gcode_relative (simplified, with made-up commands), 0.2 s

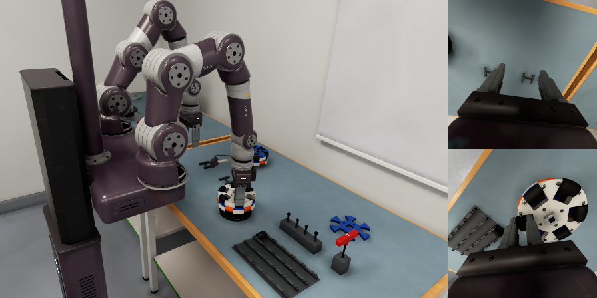R 335 -171 86, 0 0 -100, 50 87 0, 20. L 356 187 163, 0 0 -100, 1 100 0, 70. Base. Camera -246 -859 669, 54 73 -41, 81 -58 4

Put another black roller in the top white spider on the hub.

T1 G91 G1 X-0.1 Y0.0 Z-3.9 A0.0 B0.0 C0.0 S0.3
